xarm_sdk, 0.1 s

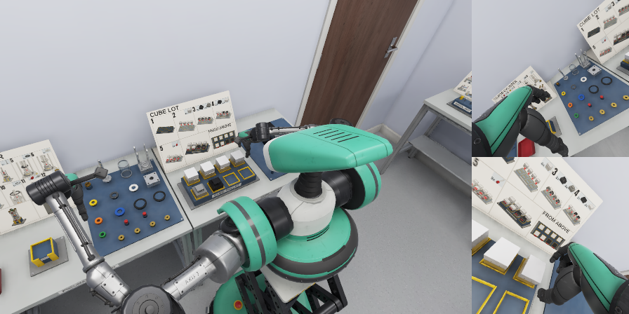R 510 -96 114, 0 0 -100, 100 -7 0, 39, tips 15 9 124, 15 84 125, 7 44 74, -10 40 66, -22 39 59. L 369 565 332, -1 0 -100, -100 1 1, 96, tips 15 12 123, 21 -106 124, 4 -106 125, -13 -107 122, -28 -104 102. Base. Camera -225 442 1017, 57 -39 -72, -51 -86 6
right.set_servo_cartesian([510.3, -95.9, 114.1, 179.8, 0.1, 85.8])
right.set_gripper_position(349)
right.move_thumb(14.9, 9.3, 124.4)
right.move_index(15.1, 83.6, 125.3)
right.move_middle(6.6, 43.7, 74.3)
right.move_ring(-9.9, 40.5, 66.2)
right.move_little(-21.6, 39.3, 59.3)
left.set_servo_cartesian([369.1, 565.2, 332.3, 179.6, 0.1, -90.3])
left.set_gripper_position(850)
left.move_thumb(15.1, 12.0, 123.1)
left.move_index(21.1, -105.7, 124.2)
left.move_middle(4.0, -106.2, 125.3)
left.move_ring(-12.5, -106.9, 121.5)
left.move_little(-28.1, -104.4, 102.2)
base.move(0.0, 0.0, 0.0)

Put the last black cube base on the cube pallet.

right.set_servo_cartesian([531.0, -144.6, 103.8, 179.8, 0.1, 84.2])
right.set_gripper_position(351)
right.move_thumb(15.0, 8.8, 124.4)
right.move_index(15.1, 83.8, 125.3)
right.move_middle(6.6, 43.8, 73.7)
right.move_ring(-9.9, 40.3, 65.9)
right.move_little(-21.4, 39.3, 59.5)
left.set_servo_cartesian([369.2, 565.2, 332.2, 179.6, 0.1, -90.3])
